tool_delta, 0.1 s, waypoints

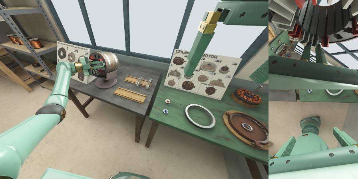R 167 93 141, 0 100 0, 99 0 -16, 110. L -221 307 556, 90 9 43, -10 -91 40, 15. Base. Camera 530, 0 70 71, 100 0 0

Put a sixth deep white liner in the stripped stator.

R501500500 L502501501501501500515 B500500500
